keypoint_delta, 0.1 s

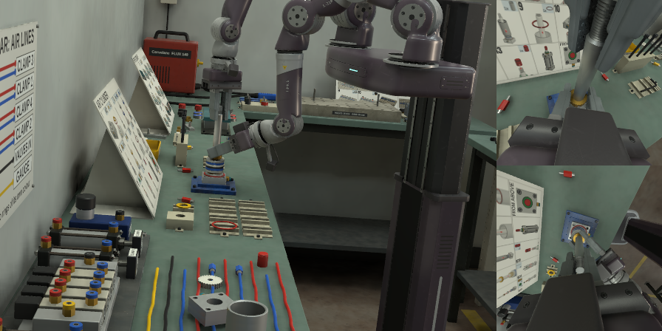R -47 342 2043, 0 100 0, 87 0 49, 19. L -47 440 2043, -81 47 36, 41 0 91, 32. Base. Camera 543, 2 22 97, 100 -9 0

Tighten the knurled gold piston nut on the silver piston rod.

R501500500523500502475500497 L500500500496499491504500510 B500500500
